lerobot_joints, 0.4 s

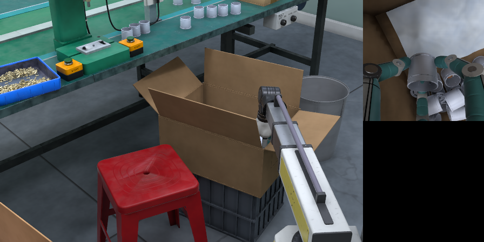R joints 85 126 126 6 -90 -5, 134 -686 385, 10 1 -99, 17 -99 1, 41, tips 0 -31 146, 26 13 146, -23 11 146. Torso joints 150. Camera 338 959 1513, 5 -86 -51, -100 -4 -2
{"j1.pos": 85.1, "j2.pos": 125.6, "j3.pos": 125.6, "j4.pos": 6.0, "j5.pos": -90.1, "j6.pos": -5.0, "grip.pos": 29, "thumb_x.pos": 0.0, "thumb_y.pos": -30.7, "thumb_z.pos": 146.1, "index_x.pos": 26.2, "index_y.pos": 12.7, "index_z.pos": 145.8, "middle_x.pos": -23.3, "middle_y.pos": 10.6, "middle_z.pos": 146.0, "t1.pos": 150.2}

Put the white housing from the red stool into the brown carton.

{"j1.pos": 85.2, "j2.pos": 125.5, "j3.pos": 125.5, "j4.pos": 6.2, "j5.pos": -90.1, "j6.pos": -5.0, "grip.pos": 19, "thumb_x.pos": 1.0, "thumb_y.pos": -18.5, "thumb_z.pos": 142.1, "index_x.pos": 10.2, "index_y.pos": -0.2, "index_z.pos": 137.8, "middle_x.pos": -15.3, "middle_y.pos": 6.4, "middle_z.pos": 142.9, "t1.pos": 102.3}
